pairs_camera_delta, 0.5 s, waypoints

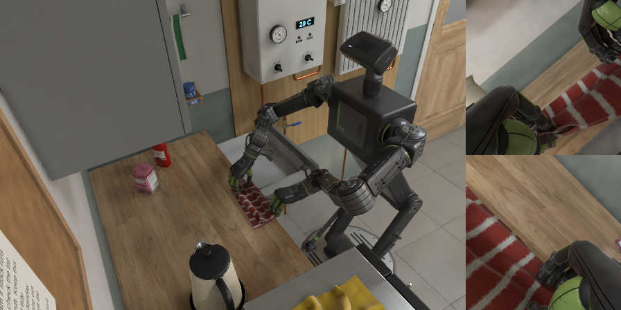R 44 136 1545, 8 79 61, -82 41 -41, 29, tips 15 25 124, 21 68 126, 4 69 125, -13 70 122, -27 71 110. L 162 212 1426, -43 78 46, 87 22 44, 0, tips 16 -40 125, 24 -52 126, 3 -53 126, -12 -47 122, -28 -49 110. Base. Camera 2002, -9 -78 -62

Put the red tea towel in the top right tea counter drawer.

R: position x=-8 y=+5 z=-1 rotation rx=-0.3 ry=-0.4 rz=+0.1 grip=+1 thumb thumb_x=+0 thumb_y=-1 thumb_z=+1 index index_x=+0 index_y=+0 index_z=+0 middle middle_x=+0 middle_y=+0 middle_z=+0 ring ring_x=+0 ring_y=+0 ring_z=+0 little little_x=+0 little_y=+1 little_z=+0 | L: position x=+0 y=+0 z=+0 rotation rx=-0.4 ry=-0.6 rz=+0.5 thumb thumb_x=+3 thumb_y=-32 thumb_z=-15 index index_x=-5 index_y=+16 index_z=-7 middle middle_x=+1 middle_y=+8 middle_z=-4 ring ring_x=+0 ring_y=-1 ring_z=+0 little little_x=+0 little_y=+0 little_z=+0 | base forward=+0 left=+0 turn_left=+0.0
